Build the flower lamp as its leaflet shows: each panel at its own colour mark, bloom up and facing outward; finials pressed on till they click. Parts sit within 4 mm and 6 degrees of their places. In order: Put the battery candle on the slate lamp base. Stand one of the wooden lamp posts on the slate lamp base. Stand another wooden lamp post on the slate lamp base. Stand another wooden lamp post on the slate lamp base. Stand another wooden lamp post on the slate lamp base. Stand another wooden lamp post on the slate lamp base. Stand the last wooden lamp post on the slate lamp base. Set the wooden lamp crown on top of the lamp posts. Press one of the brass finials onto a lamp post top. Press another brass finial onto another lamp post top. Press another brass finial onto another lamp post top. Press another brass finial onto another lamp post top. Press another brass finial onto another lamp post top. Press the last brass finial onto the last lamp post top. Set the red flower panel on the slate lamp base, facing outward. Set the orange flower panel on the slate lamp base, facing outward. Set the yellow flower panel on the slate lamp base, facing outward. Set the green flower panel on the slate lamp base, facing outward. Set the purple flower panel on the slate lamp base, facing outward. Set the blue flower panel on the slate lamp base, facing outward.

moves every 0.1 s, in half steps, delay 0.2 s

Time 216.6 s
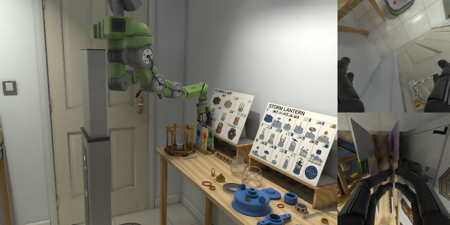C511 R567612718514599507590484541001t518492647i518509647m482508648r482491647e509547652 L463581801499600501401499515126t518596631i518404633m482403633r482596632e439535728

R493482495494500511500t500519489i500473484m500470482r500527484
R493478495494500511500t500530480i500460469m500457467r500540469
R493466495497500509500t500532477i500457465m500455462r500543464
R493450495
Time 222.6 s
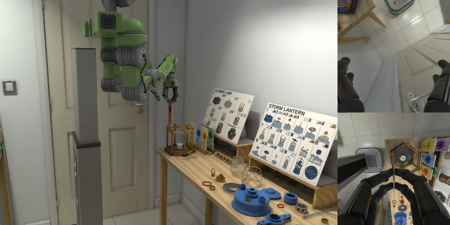C511 R507569693502600501592498539000t518495645i518507646m482506646r482494646e479528621 L460581776499600501401499516126t518596631i518404633m482403633r482596632e435535704

hold
hold
R497510492502498498500
R496520490504496497500
R496518490502496498500
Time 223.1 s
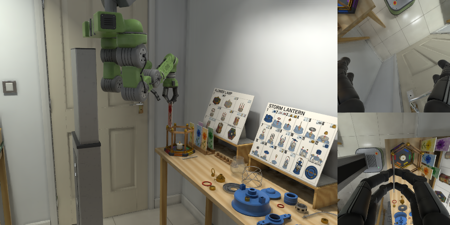C511 R507569693502600501592497539000t518495645i518507646m482506646r482494646e479529620 L460581776499600501401499516126t518596631i518404633m482403633r482596632e435535704

hold
hold
hold
hold
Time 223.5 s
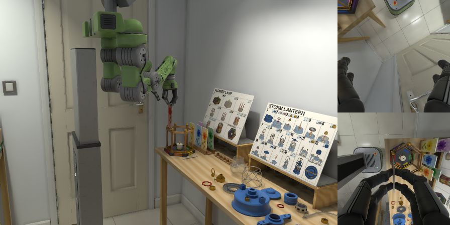C511 R507572692504600502591496541000t518495645i518507646m482506646r482494646e478531619 L460581776499600501401499516126t518596631i518404633m482403633r482596632e435535704

hold
R500498498
hold
hold
hold
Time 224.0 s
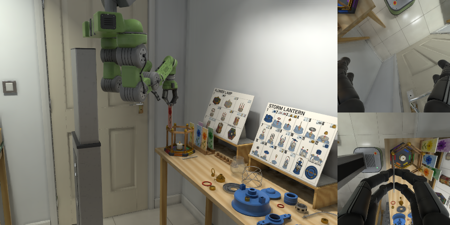C511 R507572692504600502591496541000t518495645i518507646m482506646r482494646e478531620 L460581776499600501401499516126t518596631i518404633m482403633r482596632e435535704

R497502496
R497506496
R497508496
R497508496
R499508496
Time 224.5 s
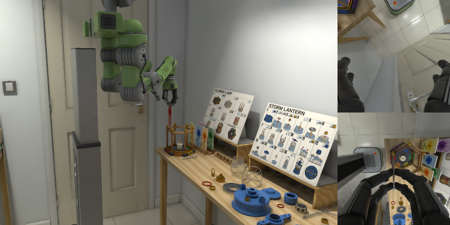C511 R507573692504600502591496541000t518495645i518507646m482506646r482494646e478532619 L460581776499600501401499516126t518596631i518404633m482403633r482596632e435535704

R499508496
R499506496
R497506496
R498508498
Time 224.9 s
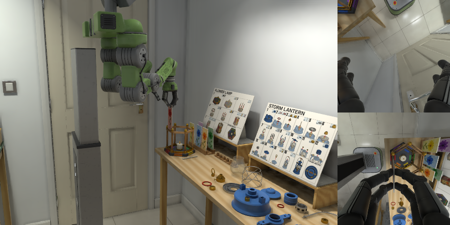C511 R507575692504600502591496541000t518495645i518507646m482506646r482494646e478533619 L460581776499600501401499516126t518596631i518404633m482403633r482596632e435535704

R498510498
Rt500529480i500457464
R499502496
hold
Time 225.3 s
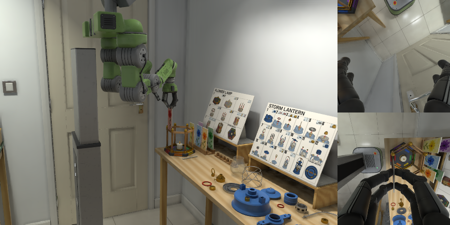C511 R507577692504600502591496541000t518495645i518507646m482506646r482494646e478534619 L460581776499600501401499516126t518596631i518404633m482403633r482596632e435535704

hold
hold
R498518498
R498540498500500502500e502530502 Le500498502
R500564498499500504500
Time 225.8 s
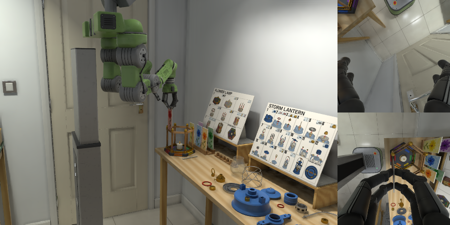C511 R507577692504600502591496541000t518495645i518507646m482506646r482494646e478535619 L460581776499600501401499516126t518596631i518404633m482403633r482596632e435535704

R500578500499500506500
R500582500
R500580498501500504500
R499562496501500504500
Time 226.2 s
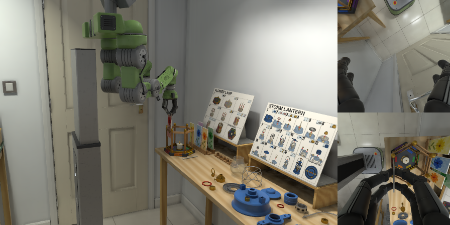C511 R507592693500600501591499541000t518495645i518507646m482506646r482494646e479543619 L460581776499600501401499516126t518596631i518404633m482403633r482596632e435534704

R499542496
R499520496
hold
hold
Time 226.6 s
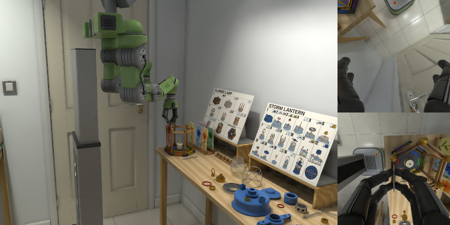C511 R507604693498600501591502541000t518495645i518507646m482506646r482494646e479548619 L460581776499600501401499516126t518596631i518404633m482403633r482596632e435534703

hold
R500500498
R502506500
R502508500
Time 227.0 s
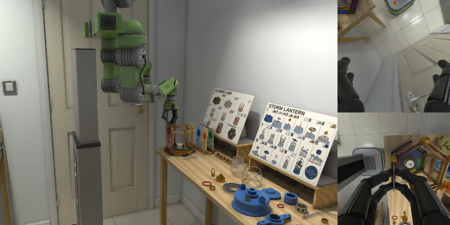C511 R507604693498600501591501541000t518495645i518507646m482506646r482494646e479548619 L460581776499600501401499516126t518596631i518404633m482403633r482596632e435534704

R499506496501500496500
R497502494503500493500
R495502495505500491500
R497504494
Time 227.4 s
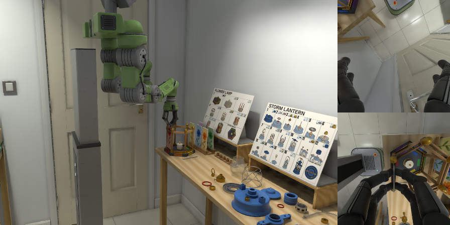C511 R507606693501600502591499541000t518495645i518507646m482506646r482494646e478549618 L460581776499600501401499516126t518596631i518404633m482403633r482596632e435534704

R497506494
R499510496
R500500498
hold
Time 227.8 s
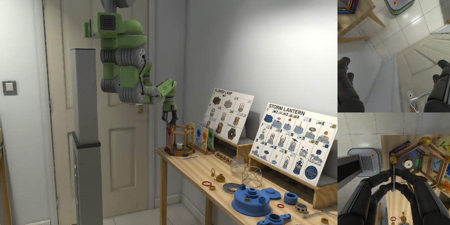C511 R507606693503600504591496541000t518495645i518507646m482506646r482494646e477550617 L460581775499600501401499516126t518596631i518404633m482403633r482596632e435534704

hold
hold
hold
hold
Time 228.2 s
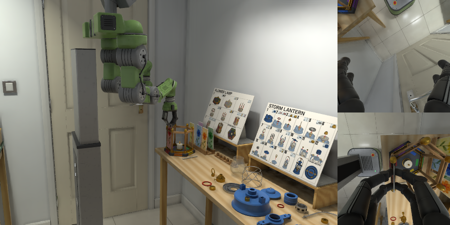C511 R507606693503600503591496541000t518495645i518507646m482506646r482494646e477550617 L460581776499600501401499516126t518596631i518404633m482403633r482596632e435534704

R499500496
hold
R499498496498500502500
R502494498495500509500
R504492499496500511500
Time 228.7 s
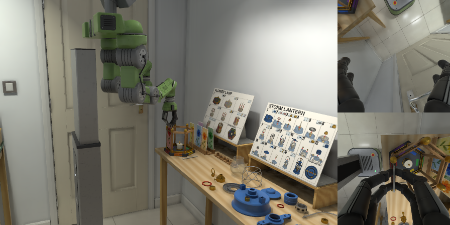C511 R507606693503600503591496541000t518495645i518507646m482506646r482494646e478550617 L460581776499600501401499516126t518596631i518404633m482403633r482596632e435534704

R502498500
R499504496500500500500
R497506494501498496500
hold
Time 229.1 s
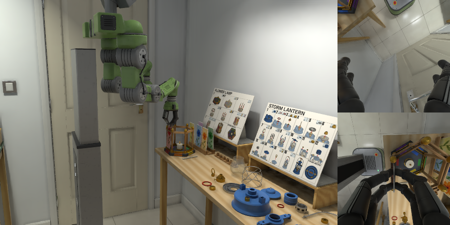C511 R508606693497600501591502541000t518495645i518507646m482506646r482494646e479548619 L460581776499600501401499516126t518596631i518404633m482403633r482596632e435534704

R495502497503500493500
R495502497503500493500
R497504496
R499506496
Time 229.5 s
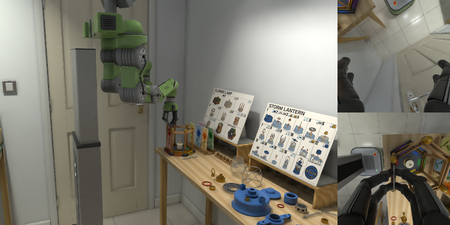C511 R507606692501600502591498542000t518495645i518507646m482506646r482494646e478550617 L460581776499600501401499516126t518596631i518404633m482403633r482596632e435534704

R499508496
R499512496502502498500
R499498496500500500500
hold
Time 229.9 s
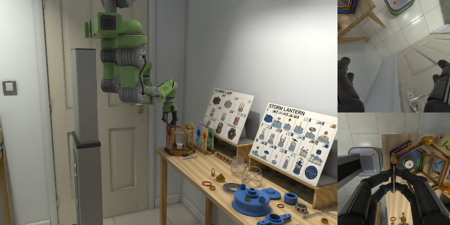C511 R507607692502600503591497542000t518495645i518507646m482506646r482494645e478550617 L460581776499600501401499516126t518596631i518404633m482403633r482596632e435534704

R500500498500500500500
R500500498
hold
Ri500457463r500542466
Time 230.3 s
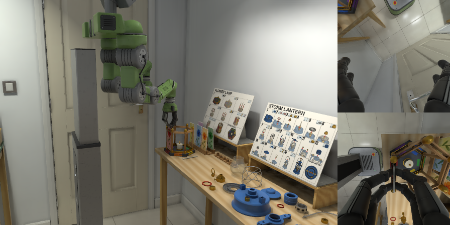C511 R507607692502600502591497542000t518495645i518507646m482506646r482494645e478550617 L460581776499600501401499516126t518596631i518404633m482403633r482596632e435534704

hold
hold
R500496498
R502492500499500504500
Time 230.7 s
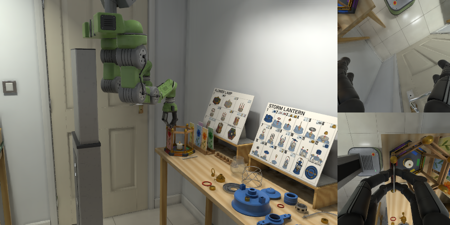C511 R507607692502600502591497542000t518495645i518507646m482506646r482494645e478550617 L460581776499600501401499516126t518596631i518404633m482403633r482596632e435534704

R502488500497502507500
R502486498497502509500
R502490498499500506500
R500498498
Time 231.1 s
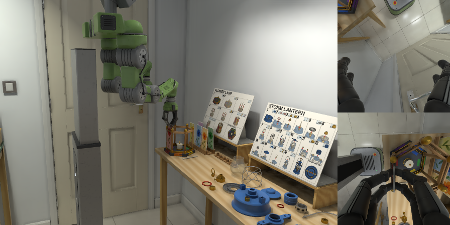C511 R508605692498600501591501541000t518495645i518507646m482506646r482494645e479548619 L460581776499600501401499516126t518596631i518404633m482403633r482596632e435534704

R495506495501500496500
R493506495503500491500
R493502495505500491500
R495500495505500491500
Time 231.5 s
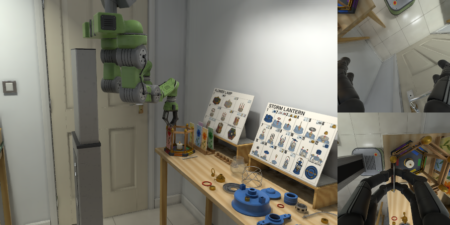C511 R507606692500600502591499541000t518495645i518507646m482506646r482494645e478549618 L460581776499600501401499516126t518596631i518404633m482403633r482596632e435534703

R497502496503500493500
R499504496
R500506498
R500510498
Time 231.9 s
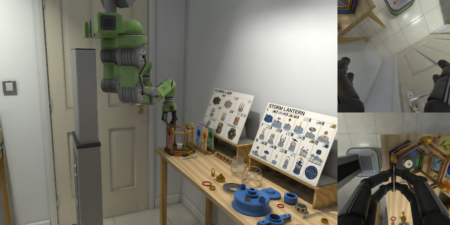C511 R507607692504600504591494541000t518495645i518507646m482506646r482494645e477551616 L460581776499600501401499516126t518596631i518404633m482403633r482596632e435534704

R500510498500500502500
R499510496
R499508496500500502500
R500506498
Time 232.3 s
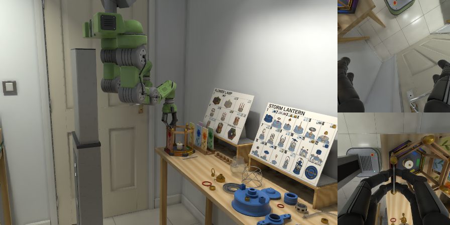C511 R507609692503600504591495541000t518495645i518507646m482506646r482494645e477551616 L460581776499600501401499516126t518596631i518404633m482403633r482596632e435534704

hold
R497502496
R497502496i500457462r500541467
hold
hold
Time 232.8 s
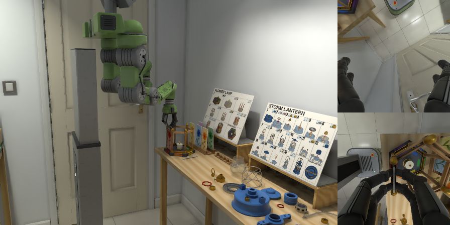C511 R507609692503600504591496541000t518494646i518507646m482506646r482493646e477551616 L460581776499600501401499516126t518596631i518404633m482403633r482596632e435534704

Rt500517491i500472483m500472483r500526485
Rt500502499i500497499m500497499r500503499
Rt500499500i500501500m500501500r500499500
Rt500499500i500501500m500501500
Rt500499499i500501499m500501499r500499499
Rt500498500i500501500m500501500r500498500
Rt500491500i500508500m500509500r500492500
Rt500488501i500511501m500513500r500488501
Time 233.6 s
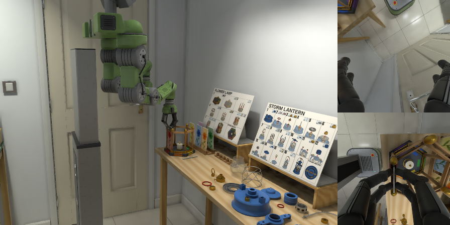C511 R507610692503600504591496541002t518492646i518510646m482509647r482491646e477551616 L460581776499600501401499516126t518596631i518404633m482403633r482596632e435534704

Rt500491501m500510500r500491501
Ri500504500m500505500
Ri500501500
hold
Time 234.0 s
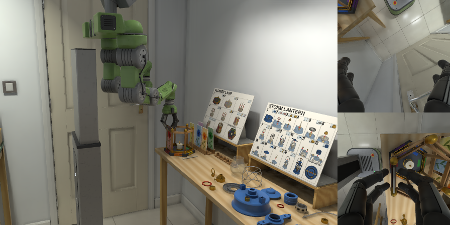C511 R507610692503600503591496541023t518480647i518519647m482520647r482481647e477552616 L460581776499600501401499516126t518596631i518404633m482403633r482596632e435534704

R500490498
R502470498
R508454497
R517454495500500498500
R535462494
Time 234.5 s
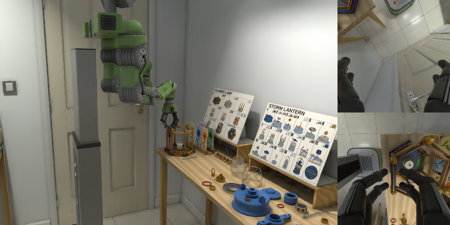C511 R507606692503600504591496541024t518480647i518520647m482520647r482480647e478549616 L460581776499600501401499516126t518596631i518404633m482403633r482596632e435534704

R557474492500500498500
R577484489502500498500
R591492488501500496500
R599498487
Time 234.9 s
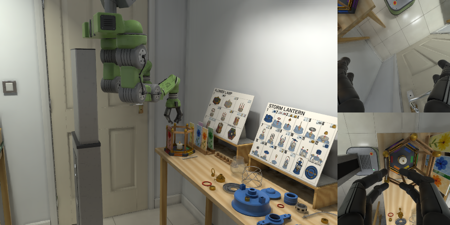C511 R517599691504600504591495541024t518480647i518520647m482520647r482480647e482546618 L460581776499600501401499516126t518596631i518404633m482403633r482596632e435534704

R603500486501500496500
R603502488
R603502494501500496500
R596502504503500493500
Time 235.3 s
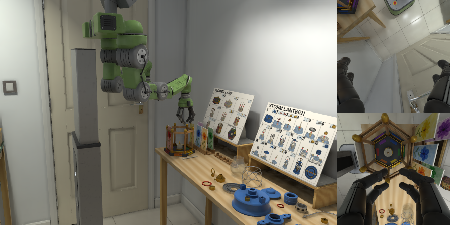C511 R538599689506600504591493541024t518480647i518520647m482520647r482480647e493544622 L460581776499600501401499516126t518596631i518404633m482403633r482596632e435534703

R584506518
R565512523503500493500
R542518519
R520520511e515502516 Le503498504
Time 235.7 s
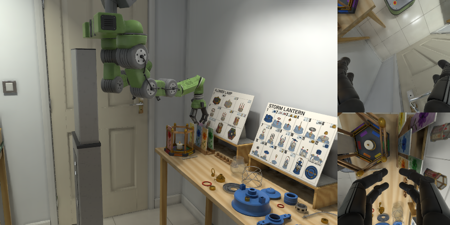C511 R558601691508600505591491541024t518480647i518520647m482520647r482480647e504538628 L460581776499600501401499516126t518596631i518404633m482403633r482596632e435534703

hold
hold
R497498496
hold
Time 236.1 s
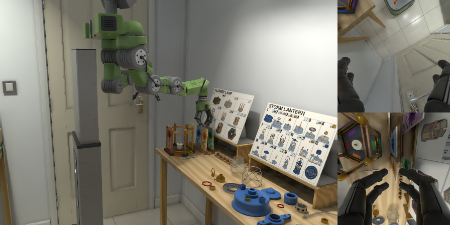C511 R562604694510599505590489541024t518480647i518520647m482520647r482480647e506538630 L460581776499600501401499516126t518596631i518404633m482403633r482596632e435534703

R500508498e503488506
R502526500
R502540500
R500538500
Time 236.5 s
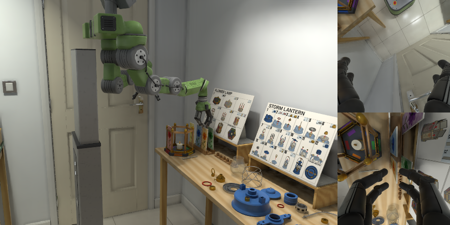C511 R562605694510599505590489541024t518480647i518520647m482520647r482480647e507537630 L460581776499600501401499516126t518596631i518404633m482403633r482596632e435534703

R500524500
R498510498
hold
R497498496
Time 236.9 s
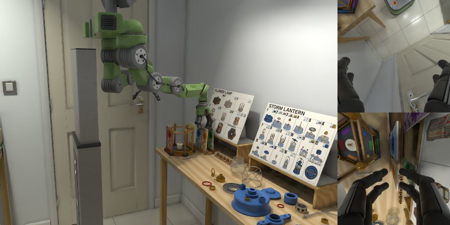C511 R563612695510599505590489541024t518480647i518520647m482520647r482480647e508538631 L460581776499600501401499516126t518596631i518404633m482403633r482596632e435534703

hold
Rt500506500i500495500m500495500r500505500
hold
Rt500506500i500495500m500495500r500506500
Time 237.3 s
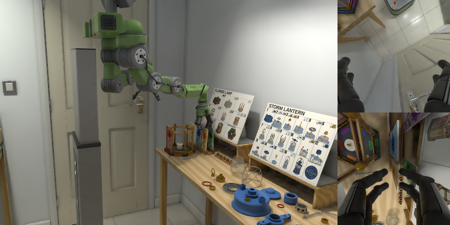C511 R563612695510599505590489541023t518480647i518520647m482520647r482480647e507538631 L460581776499600501401499516126t518596631i518404633m482403633r482596632e435534703

Rt500506500i500495500m500495500r500506500
Rt500506500i500495500m500495500r500506500
Rt500506500i500495500m500495500r500506500
Rt500506500i500495500m500495500r500506500
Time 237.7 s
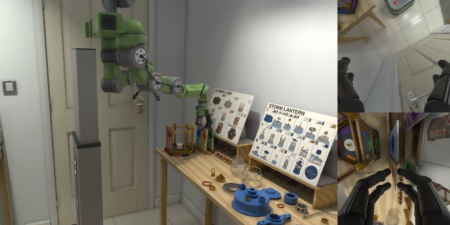C511 R563613695510599505590489541008t518489647i518513647m482514647r482487647e507538631 L460581776499600501401499516126t518596631i518404633m482403633r482596632e435534703

Ri500495500m500495500r500506500
R497494494t500500499i500499500m500494500
R493488493499500504500t500512494i500482492m500483492r500516492
R493482493497500507500t500525485i500466478m500467478r500533477
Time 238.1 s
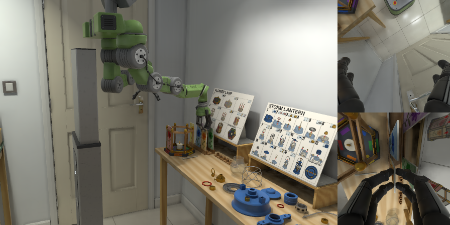C511 R563612695510599505590489541000t518494648i518510648m482510648r482493648e507538631 L460581776499600501401499516126t518596631i518404633m482403633r482596632e435534703

R493476495497500507500t500534476i500455463m500456463r500545461
R493470495497498505500m500457464
R495458495498496502500m500458465r500543464
R495440495500488502500
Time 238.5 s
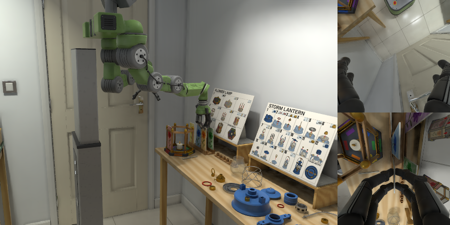C511 R561609694506600503591493542000t518496646i518508646m482507646r482495646e508535632 L460581776499600501401499516126t518596631i518404633m482403633r482596632e435534703

R495416497500476502500
R493396497498468502500e502462502
R494384499498464500500
R489384498498462500500
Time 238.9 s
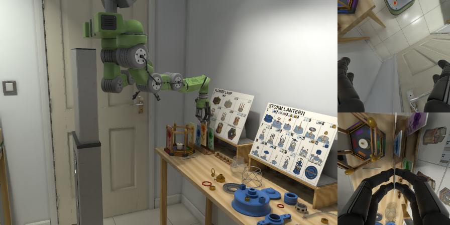C511 R560594694505600504585494553000t518496646i518508646m482507646r482495646e508530631 L460581776499600501401499516126t518596631i518404633m482403633r482596632e435534703

R481388497498460502500
R468398491498458502500
R448416483498456502500
R428440472498458502500
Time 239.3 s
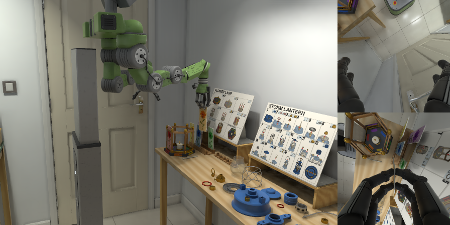C511 R557571694504600505567494574000t518496646i518508646m482507646r482495646e506520630 L460581776499600501401499516126t518596631i518404633m482403633r482596632e435534703

R410462463498460502500e447508465
R399484457498464502500e440518458
R395502457496466503500e437522454
R406514462496468503500
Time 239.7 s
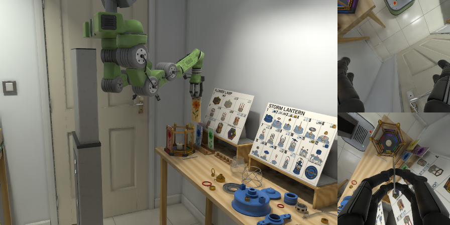C511 R541560688502600506542494591000t518496646i518508646m482507646r482495646e494521622 L460581776499600501401499516126t518596631i518404633m482403633r482596632e435533703

R430524474496468503500
R454530484496472503500
R472538491496480503500
R483532495498488502500t500531478
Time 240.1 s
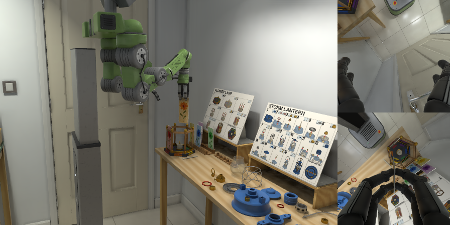C511 R523563681501600505520495598000t518496646i518508646m482507646r482495646e485527615 L460581776499600501401499516126t518596631i518404633m482403633r482596632e435533703

hold
R497502496
R497500496
hold
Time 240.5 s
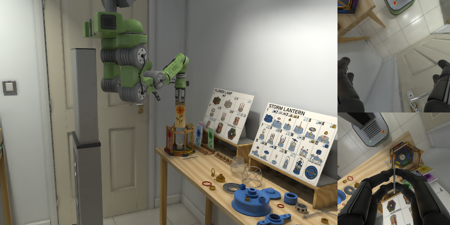C511 R520568681500600504512496599000t518496646i518508646m482507646r482495646e484530614 L460581776499600501401499516126t518596631i518404633m482403633r482596632e435534703

R495500497
R493498493500496500500
R491504493500494500500
R493518495
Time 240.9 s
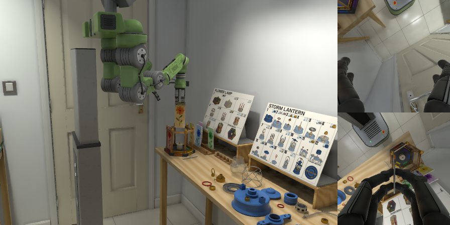C511 R520568680500600504512496599000t518496646i518508646m482507646r482495646e484530614 L460581776499600501401499516126t518596631i518404633m482403633r482596632e435534703

R497524494
hold
R499502496
hold
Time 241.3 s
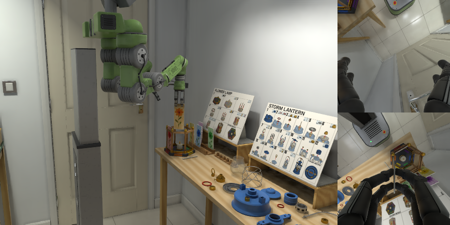C511 R519572680500600504510496599000t518496646i518508646m482507646r482495646e483532613 L460581776499600501401499516126t518596631i518404633m482403633r482596632e435534703

hold
R497500496
R497504496
R497508496
R499510496
R499510496
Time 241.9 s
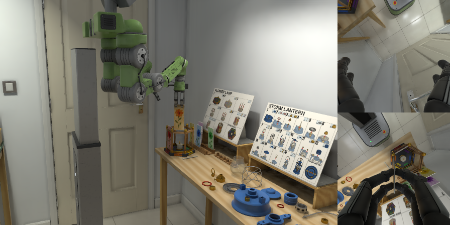C511 R519572680500600504510496599000t518496646i518508646m482507646r482495646e483533613 L460581776499600501401499516126t518596631i518404633m482403633r482596632e435534703

R499510496
R497512496
R498512498
R500508498
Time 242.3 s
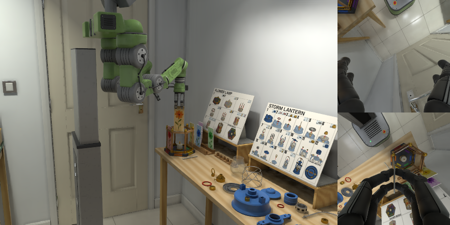C511 R519575680500600504510496599000t518496646i518508646m482507646r482495646e483534612 L460581776499600501401499516126t518596631i518404633m482403633r482596632e435534703

hold
R499500496
hold
hold
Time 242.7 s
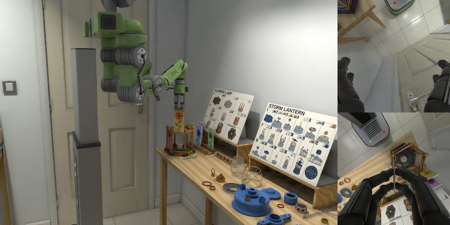C511 R519577680500600504510496599000t518496646i518508646m482507646r482495646e483535612 L460581776499600501401499516126t518596631i518404633m482403633r482596632e435534703

R498518498
R498542500498500500500
R500566498496500501500
R500578498496500501500
R498584498496500501500
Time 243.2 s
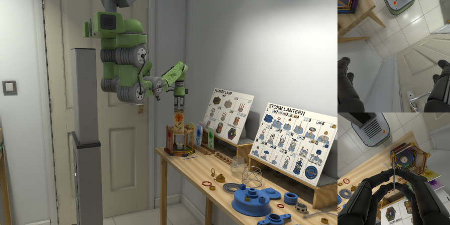C511 R519583680499600503510497599000t519496646i518508646m482507646r482495646e483539613 L460581776499600501401499516126t518596631i518404633m482403633r482596632e435534703

R498578500496500501500
R498560500
R498540500498500500500
R500520500
